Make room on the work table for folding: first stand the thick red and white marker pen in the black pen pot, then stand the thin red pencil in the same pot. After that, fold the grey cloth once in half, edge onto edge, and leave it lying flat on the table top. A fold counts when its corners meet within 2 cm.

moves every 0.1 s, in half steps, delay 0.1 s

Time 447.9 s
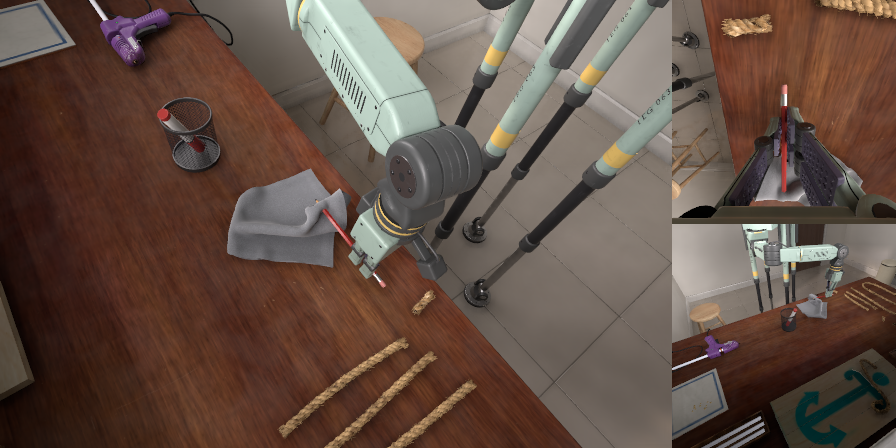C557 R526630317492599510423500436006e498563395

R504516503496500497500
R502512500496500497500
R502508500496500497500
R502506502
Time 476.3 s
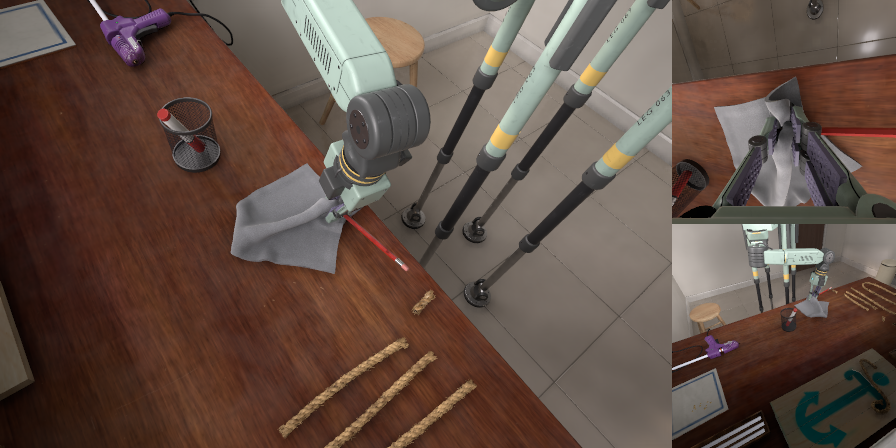C557 R514631342487596523547526416016e491562413

R480508521
R482508522
hold
hold
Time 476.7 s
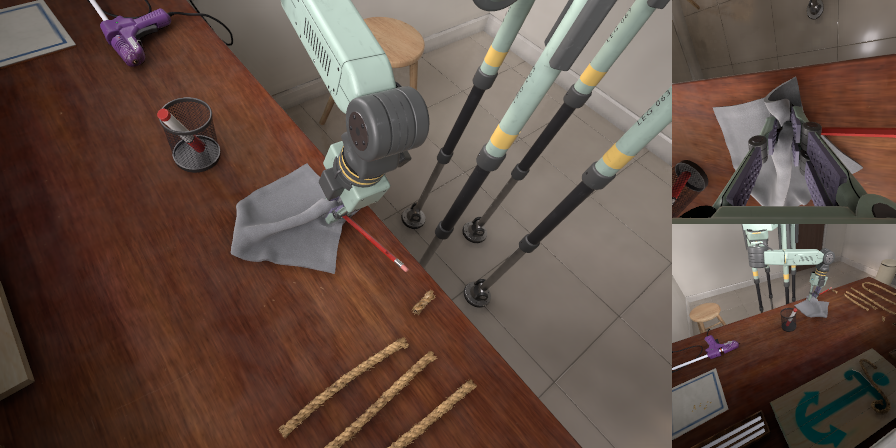C557 R514632342487596523547526416016e491562413

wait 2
R480506521
R480508521
R480510521
hold
R482508522
hold
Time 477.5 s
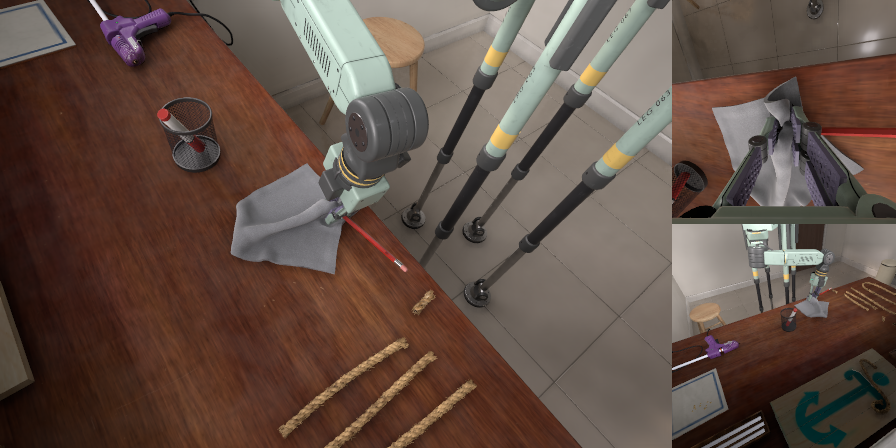C557 R514632342487596523547526416016e491563413

hold
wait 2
R480510521
hold
R482512522
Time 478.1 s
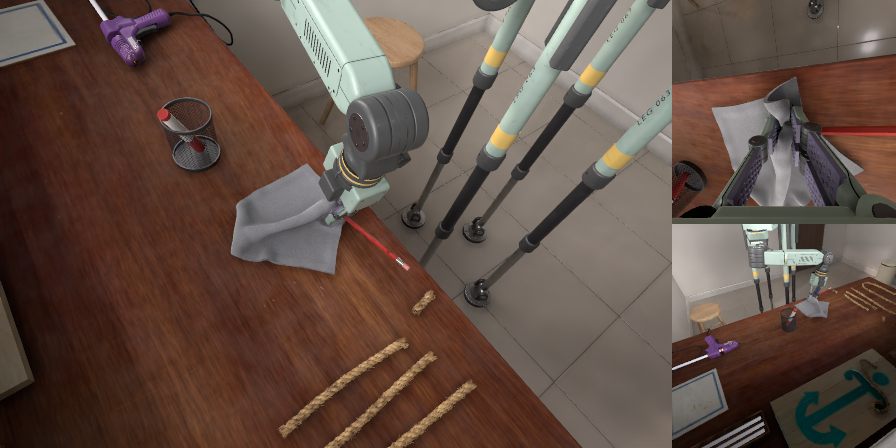C557 R514632342487596523547526416016e491563413

hold
hold
R480512521
hold
hold
hold
hold
R480514521
R480516521
hold
R480516521
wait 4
R498502500500500500500
